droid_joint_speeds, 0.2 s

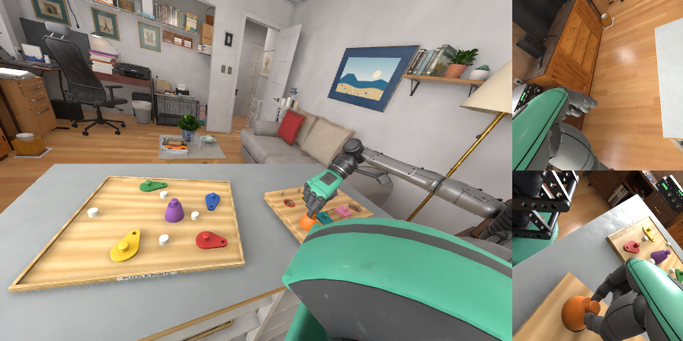R joints 89 133 -81 102 135 -92 -106, 207 -553 89, 3 -4 -100, 30 95 -3, 7, tips 15 31 124, 16 60 126, 7 46 63, -10 43 56, -22 41 51. L joints 126 55 -53 109 89 -115 51, 447 220 385, 0 0 -100, -100 0 0, 96, tips 15 12 123, 21 -106 124, 4 -106 125, -13 -107 122, -28 -104 102. Torso joints 151. Base. Head -55 20. Camera 178 -77 416, 43 -77 -47, -79 -57 21

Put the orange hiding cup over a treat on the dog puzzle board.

[0.00, 0.00, 0.00, 0.00, 0.00, 0.00, 0.00, 1.00, -0.003, -0.032, 0.006, -0.007, 0.036, 0.008, 0.000, 0.000, 0.000, 0.000, 0.000, 0.000, 0.000, 0.000, 0.000, 0.00, 0.00, 0.00, 0.00, 0.00, 0.00, 0.00, 0.00, 0.000, 0.000, 0.000, 0.000, 0.000, 0.000, 0.000, 0.000, 0.000, 0.000, 0.000, 0.000, 0.000, 0.000, 0.000, 0.000, 0.000, 0.000, 0.00, 0.00, 0.00]
